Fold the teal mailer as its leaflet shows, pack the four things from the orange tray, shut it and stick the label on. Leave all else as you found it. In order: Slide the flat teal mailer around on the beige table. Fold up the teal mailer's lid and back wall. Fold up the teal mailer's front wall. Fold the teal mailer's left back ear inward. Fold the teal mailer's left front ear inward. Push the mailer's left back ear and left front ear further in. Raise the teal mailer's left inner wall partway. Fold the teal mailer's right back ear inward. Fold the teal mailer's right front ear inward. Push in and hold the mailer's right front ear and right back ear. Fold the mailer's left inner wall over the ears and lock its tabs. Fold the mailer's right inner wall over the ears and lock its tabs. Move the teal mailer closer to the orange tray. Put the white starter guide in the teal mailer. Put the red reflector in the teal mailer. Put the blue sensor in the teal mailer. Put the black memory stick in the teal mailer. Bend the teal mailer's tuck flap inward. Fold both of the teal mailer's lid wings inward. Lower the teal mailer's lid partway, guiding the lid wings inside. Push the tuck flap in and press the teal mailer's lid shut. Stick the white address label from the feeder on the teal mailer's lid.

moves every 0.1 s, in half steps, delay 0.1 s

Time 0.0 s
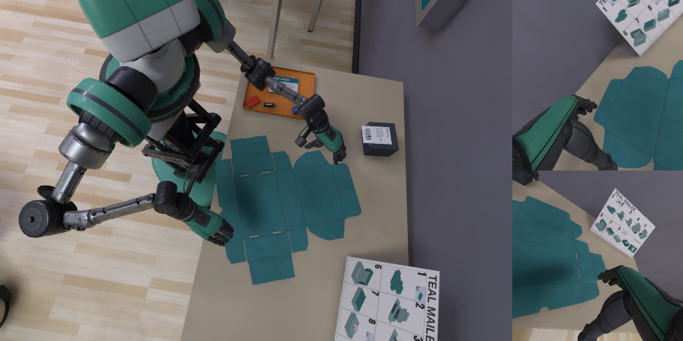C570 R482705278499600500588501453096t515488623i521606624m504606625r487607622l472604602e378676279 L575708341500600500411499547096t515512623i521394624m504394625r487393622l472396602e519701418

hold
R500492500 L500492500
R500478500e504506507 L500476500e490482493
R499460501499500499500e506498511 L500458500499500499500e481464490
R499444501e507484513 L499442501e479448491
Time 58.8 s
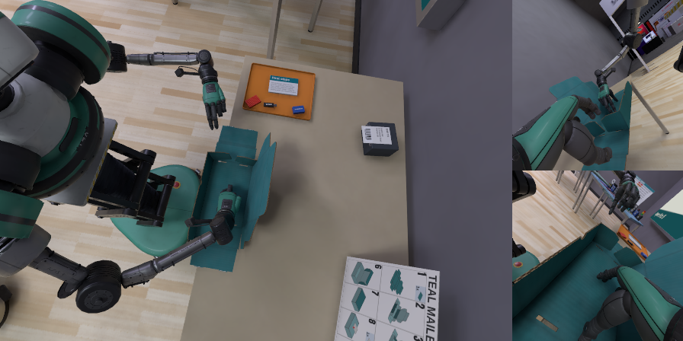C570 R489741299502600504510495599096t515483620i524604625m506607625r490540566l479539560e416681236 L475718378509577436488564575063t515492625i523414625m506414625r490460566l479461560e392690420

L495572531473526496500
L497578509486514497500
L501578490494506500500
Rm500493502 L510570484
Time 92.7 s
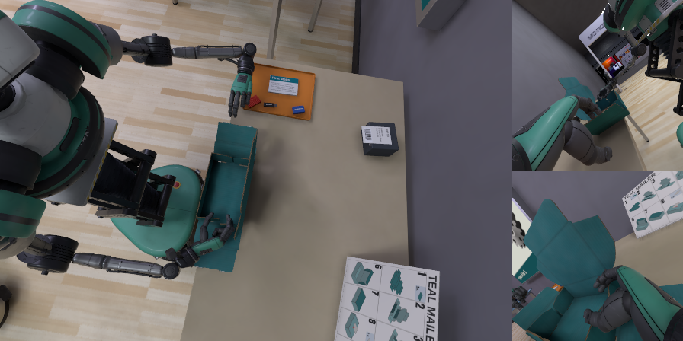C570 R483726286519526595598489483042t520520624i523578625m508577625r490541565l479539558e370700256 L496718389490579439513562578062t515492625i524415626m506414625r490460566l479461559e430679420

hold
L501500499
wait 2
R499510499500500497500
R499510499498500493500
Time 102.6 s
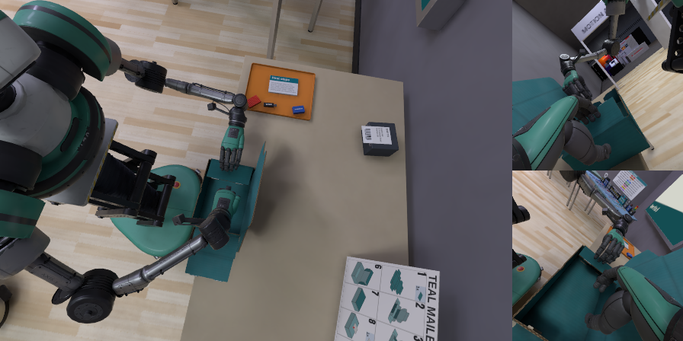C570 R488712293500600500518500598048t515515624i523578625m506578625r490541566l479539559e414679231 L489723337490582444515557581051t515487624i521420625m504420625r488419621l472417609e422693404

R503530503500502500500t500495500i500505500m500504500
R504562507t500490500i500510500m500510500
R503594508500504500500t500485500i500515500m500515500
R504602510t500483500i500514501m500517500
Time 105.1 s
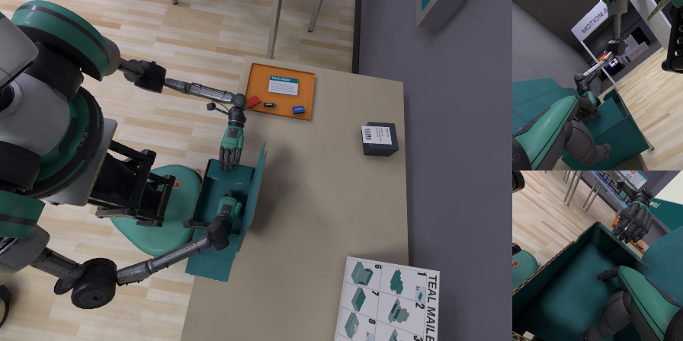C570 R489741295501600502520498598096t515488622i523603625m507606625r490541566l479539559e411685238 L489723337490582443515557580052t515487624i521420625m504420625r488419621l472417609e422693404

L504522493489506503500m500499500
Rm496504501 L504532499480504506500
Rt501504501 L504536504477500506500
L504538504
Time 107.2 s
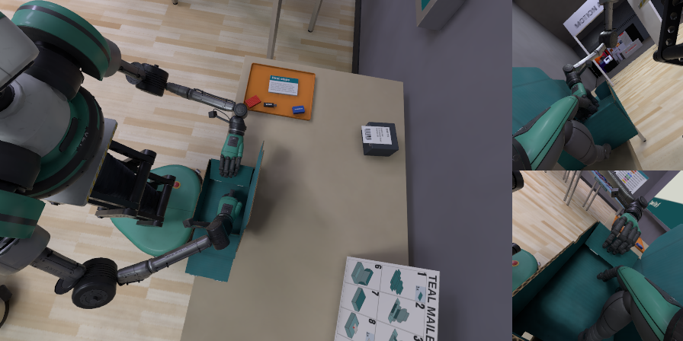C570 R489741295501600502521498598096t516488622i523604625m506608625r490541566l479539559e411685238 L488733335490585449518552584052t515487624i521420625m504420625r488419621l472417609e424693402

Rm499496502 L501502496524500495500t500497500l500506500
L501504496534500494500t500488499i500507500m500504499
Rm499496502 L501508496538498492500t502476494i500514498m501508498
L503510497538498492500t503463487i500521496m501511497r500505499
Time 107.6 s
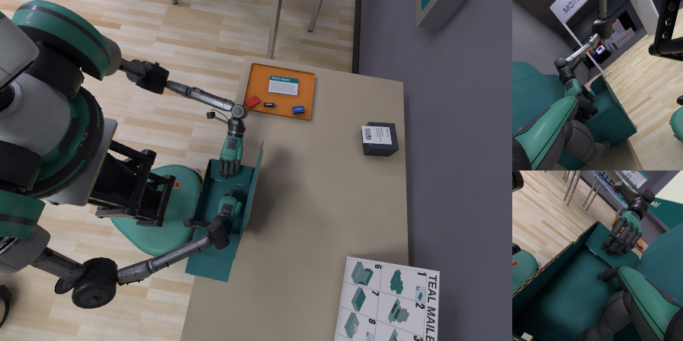C570 R489741295501600502521498598096t516488622i523604625m506608625r490541566l479539559e411685238 L489734335493594467520533592038t515477624i521425625m504423625r488425621l472423609e424692404

Rm499495502 L501508496538500492500t503467488i500519496m501509498r500505499
L500506492538502492500t504467486i499519495m500511498r500504500l500502500
L498506487538502492500t503472489m500509499r500503500l500508500
Rt499504501 L500510489541500492500t503476491i499513497m500507500l500509500
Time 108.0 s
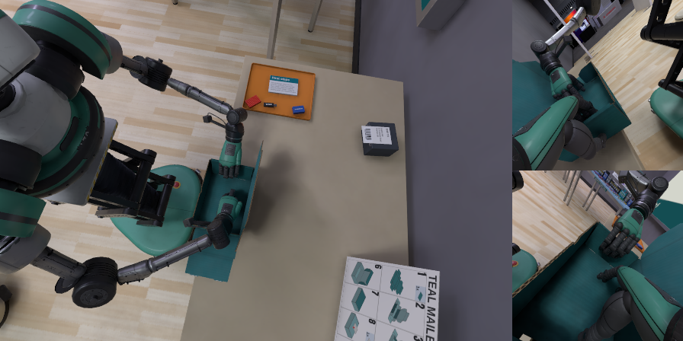C570 R489741295501600502521498598096t515488622i523604625m506606625r490541566l479539559e411685238 L489736336499600493521507598020t515469622i520435623m504434623r488430621l472426609e428690405

L500514492541500492500t502482494i500508499m500502501l500507500
L501516496531500494500t501488497i501502501m500499502
Lt501492498i501499502m500498501r500500501
Rt500504501m500496502 Lt500495499i500498502m500498501r500499501
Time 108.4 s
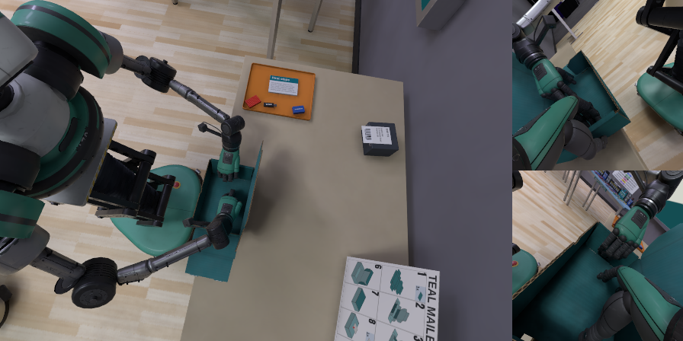C570 R489741295501600502521498598096t515489622i523604625m506607625r490541566l479539559e411685238 L489736335504599513521487597023t516472623i521434624m504433624r488431621l472433609e431688403

Lt500498500i500498501
Lt499500500
Rt500503501 Lt499501500
Rm500496502 L501506501501500501500t500493498i500504499m500501499r500501500
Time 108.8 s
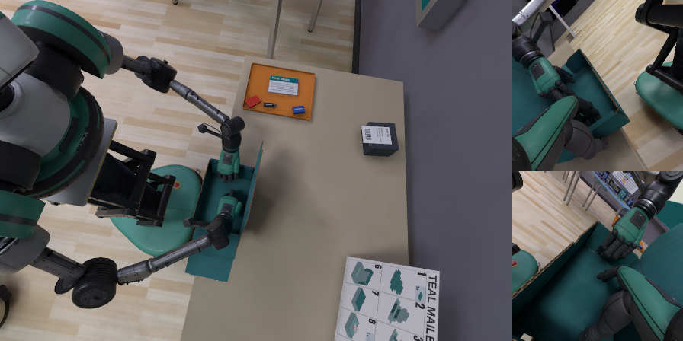C570 R489741295501600502521498598096t515489622i523604625m506607625r490541566l479539559e411685238 L489737335504599514521486597027t515473624i521431625m504431625r488430621l472433609e431689403

L501506501506500500500t502479493i500511497m500505498r500503499
L503506503503500500500t504466486i499518494m500509497r500505499
Rm500496502 L504506507492500503500t504465484i499520494m500511497r500505499
L504506510477500506500t504465484m500511497l500501500
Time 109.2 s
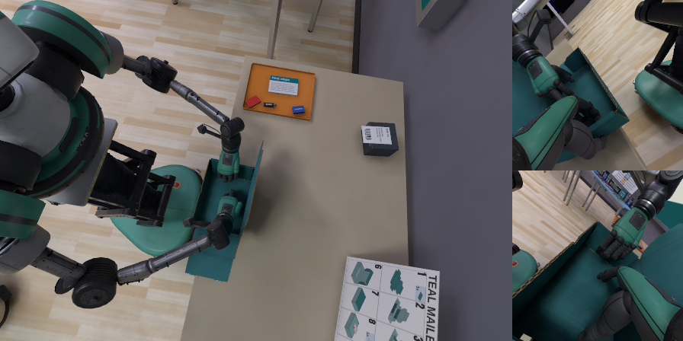C570 R489741295502600502521498598096t515489623i523604625m506606625r490541566l479539559e411685238 L489737336503599513520486597020t515468623i520434624m504433624r488434621l472433609e431689404

L504506510469500509500i500519494m500511497r500504499l500502500
L503504506465500508500t504470486i500518494m500510497l500504500
L503504503463500509500t504476489i500515495m500507499r500502500l500505500
Rm499498502 L503504503465500508500r500502500
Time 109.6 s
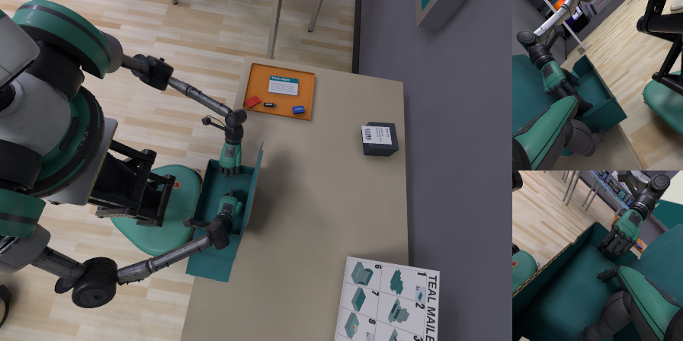C570 R489741295502600502521497598096t515489623i523604625m507605626r490541566l479539559e411685238 L489738338499600491520509598003t516458620i521440624m504440623r488438620l472436609e427690406

Rt500503500 L504506504465500508500t504476489i499518493m501509497l500503500
L504508504469500506500t503475488i499519492m501510496r500502500l501503499
Rm499498501 L503506503480500506500t503476488l501504499
Li498518492r500502500l501504499
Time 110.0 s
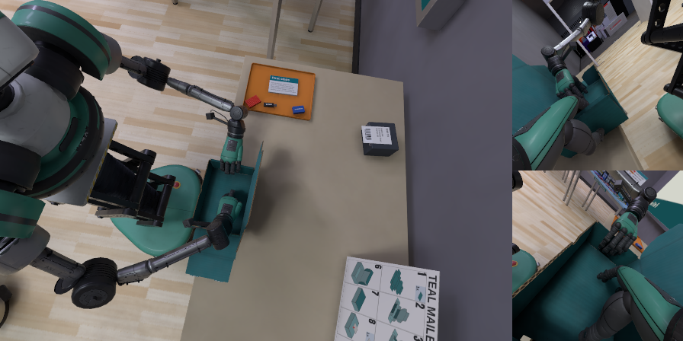C570 R489741295502600502521498598096t515490622i523604625m506606626r490541566l479539559e411685238 L489738338495596473521527594003t516459620i523441624m505440624r488439620l472436609e425691406

hold
Lt503475488r500503499l500503500
hold
L501506499496498501500t502480491i499515494m500508496l501502500
L501506496506498500500t501492497i500506498m500503498r500501500l500501500
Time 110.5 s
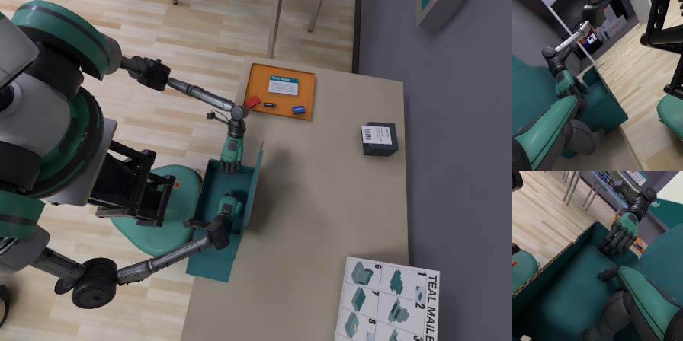C570 R489741295502600502521498598096t515490622i523604625m506606625r490541566l479539559e411685238 L489738338495596474522526594003t516458620i521441624m505440624r487439620l472436609e426690406

L500504492516496498500t500501500i500499500m500499500r500499500l500500499
Rt501503501 L498502490524496495500i500499500m500499500r500498500l500499500
Rt501503501 L498502487528498494500t500501500l500498500
L500500489531500494500r500499500
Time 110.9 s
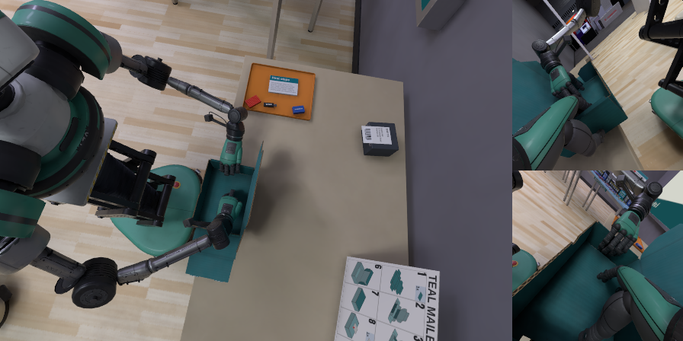C570 R489741295502600502521498598096t515489622i523604625m506606625r490541566l479539559e411685238 L489738338499599490521510597008t516462621i522439625m505439624r487438621l472435609e427690406

L500500492534500494500
L500500492534500494500t500497499i500501500
Rm499499501 L500500492532500495500
L500498494521500495500t501496499
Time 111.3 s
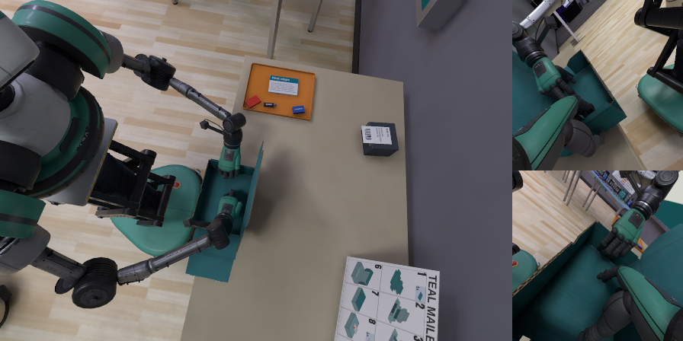C570 R489741295502600502521498598096t515489622i523604625m506606625r490541566l479539559e411685238 L489738337503599513521487597009t515463621i522439625m505439624r487437621l472435609e431688405

hold
Rt501503501 Lt501494498
Li500501499
hold
Lt501493497
Rm499500502 L503500497t500507503i499497501m499503501r500503501l500505500
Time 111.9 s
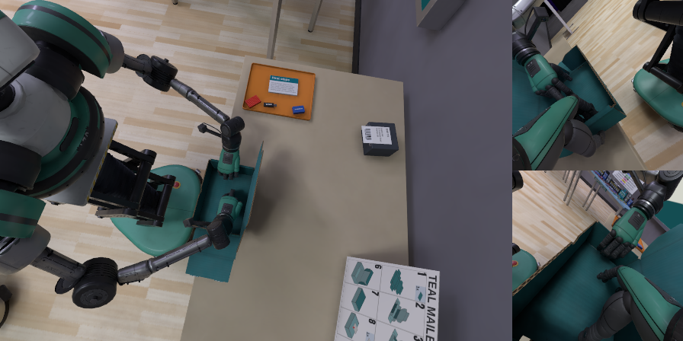C570 R489741295501600502521498598096t515489623i523604625m506606625r490541566l479539559e411685238 L489738337504598517520483596009t515463621i522439624m505439624r487437621l472435609e432688404

L501500496
L503500497494500503500t500507503r500503501l500505500
Rm499500501 L503502503485500505500m500505500r500505500l500505500
Rt502502500 L504504507475500506500i500499500m500505500r500505500l500505500
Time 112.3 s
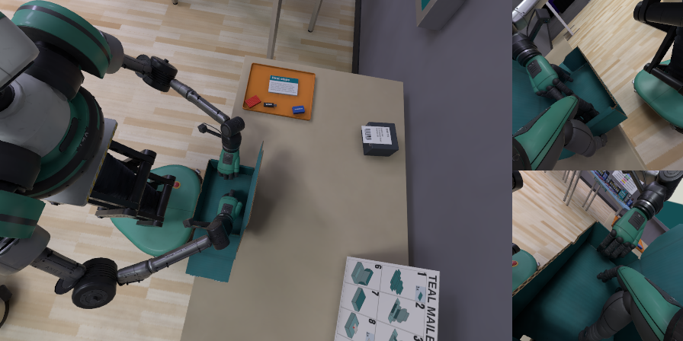C570 R489741295502600502521498598096t515490623i523604625m506606626r490541566l479539559e411685238 L489737337503599512521487597016t515470625i521436625m504442625r487441622l472441609e431688405

L504504510468500508500m500505500r500505500l500505500
L504504510465500508500t501484495i500507498m500503498r500501500l500501500
L506506511465500508500t503469488i500515495m501506496r501504498l500499500
L506506511468498508500t505460480i499521492m501510494
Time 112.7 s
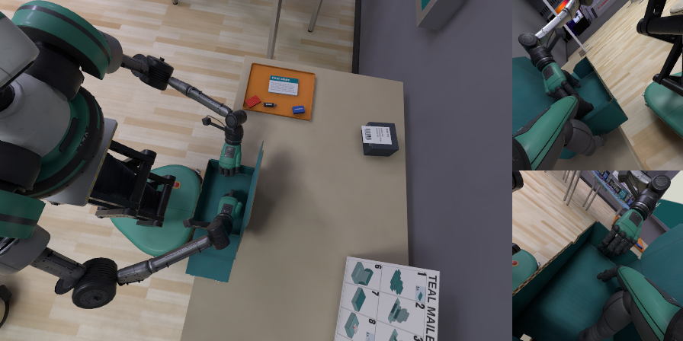C570 R489741295502600502521498598096t515490622i523604625m506607625r490541566l479539559e411685238 L489738337498599489521511597005t516463623i521442623m504444625r487443622l472443609e427689407

L504506510466498509500t504467482i499515494m501511494r501507497l501502499
L506506508472498506500t504467483i499515494m501513494l501505498
Lt504468483i500516493m501514493
L504504504m501513493
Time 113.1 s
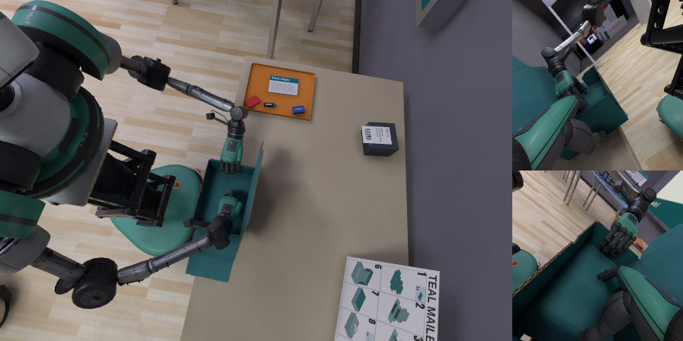C570 R489741295502600502521498598096t515490622i523604625m506607625r490541566l479539559e411685238 L489738338495596473522528594003t516462623i520443624m505444625r487443622l472440609e426690406

Ll501505499
hold
hold
hold
Rm499498501
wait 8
Rt503502501
hold
hold
R496494499t501509503i500498500m499496501 L503502503506496500500t503474488i499513495m500511495r501507497l501504499
